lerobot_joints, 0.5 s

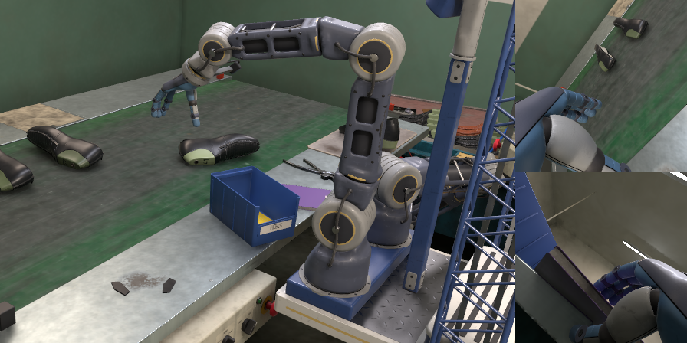R joints 120 92 41 106 39 69 -158, 438 -407 6, 85 40 -34, 31 14 94, 45, tips 13 11 104, 18 69 105, 3 69 105, -10 69 102. L joints 9 -8 -6 110 12 42 -22, 603 207 390, 0 0 -100, -100 0 0, 81, tips 13 10 103, 18 -89 104, 3 -89 105, -11 -90 102. Torso joints 431. Camera -235 1283 854, 46 -80 -39, -84 -53 9
{"right_j1.pos": 119.9, "right_j2.pos": 91.8, "right_j3.pos": 40.7, "right_j4.pos": 106.0, "right_j5.pos": 39.2, "right_j6.pos": 68.7, "right_j7.pos": -158.2, "right_grip.pos": 56, "right_thumb_x.pos": 13.0, "right_thumb_y.pos": 10.7, "right_thumb_z.pos": 104.4, "right_index_x.pos": 17.6, "right_index_y.pos": 68.6, "right_index_z.pos": 105.5, "right_middle_x.pos": 3.2, "right_middle_y.pos": 68.8, "right_middle_z.pos": 105.0, "right_ring_x.pos": -10.4, "right_ring_y.pos": 69.3, "right_ring_z.pos": 102.2, "left_j1.pos": 9.1, "left_j2.pos": -7.7, "left_j3.pos": -6.1, "left_j4.pos": 110.1, "left_j5.pos": 12.5, "left_j6.pos": 42.3, "left_j7.pos": -22.0, "left_grip.pos": 100, "left_thumb_x.pos": 12.6, "left_thumb_y.pos": 10.3, "left_thumb_z.pos": 103.3, "left_index_x.pos": 17.8, "left_index_y.pos": -89.0, "left_index_z.pos": 104.3, "left_middle_x.pos": 3.4, "left_middle_y.pos": -89.5, "left_middle_z.pos": 105.3, "left_ring_x.pos": -10.6, "left_ring_y.pos": -90.1, "left_ring_z.pos": 102.1, "t1.pos": 430.5}

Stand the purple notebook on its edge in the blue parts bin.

{"right_j1.pos": 119.9, "right_j2.pos": 91.7, "right_j3.pos": 40.7, "right_j4.pos": 106.3, "right_j5.pos": 39.3, "right_j6.pos": 68.3, "right_j7.pos": -158.3, "right_grip.pos": 44, "right_thumb_x.pos": 13.0, "right_thumb_y.pos": 15.7, "right_thumb_z.pos": 104.4, "right_index_x.pos": 17.6, "right_index_y.pos": 63.6, "right_index_z.pos": 105.5, "right_middle_x.pos": 3.2, "right_middle_y.pos": 63.8, "right_middle_z.pos": 105.0, "right_ring_x.pos": -10.4, "right_ring_y.pos": 64.3, "right_ring_z.pos": 102.3, "left_j1.pos": 9.1, "left_j2.pos": -7.7, "left_j3.pos": -6.1, "left_j4.pos": 110.1, "left_j5.pos": 12.5, "left_j6.pos": 42.3, "left_j7.pos": -22.0, "left_grip.pos": 100, "left_thumb_x.pos": 12.6, "left_thumb_y.pos": 10.3, "left_thumb_z.pos": 103.3, "left_index_x.pos": 17.8, "left_index_y.pos": -89.0, "left_index_z.pos": 104.3, "left_middle_x.pos": 3.4, "left_middle_y.pos": -89.5, "left_middle_z.pos": 105.3, "left_ring_x.pos": -10.6, "left_ring_y.pos": -90.1, "left_ring_z.pos": 102.1, "t1.pos": 430.5}
